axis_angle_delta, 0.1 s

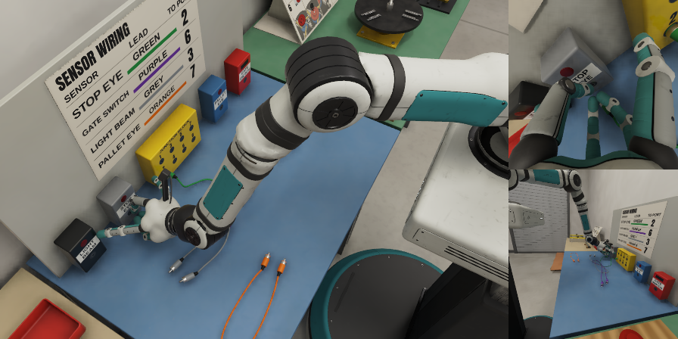R 705 328 61, 84 1 -54, -54 7 -84, 9, tips 0 -12 143, 89 -29 145, 8 11 144, -8 10 144, -94 -31 144. Base. Camera 207 618 958, 30 -49 -82, -86 -51 -1

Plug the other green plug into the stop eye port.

position: -0.1 0.1 -0.1; rotation: -0.20 0.73 0.66 1.1; gripper: 1.3; thumb: 0.0 -0.4 0.2; index: 1.0 -0.4 -0.6; middle: 0.2 0.2 0.2; ring: -0.2 0.3 0.1; little: -1.3 -0.4 -0.9
base: 0.0 0.0 0.0
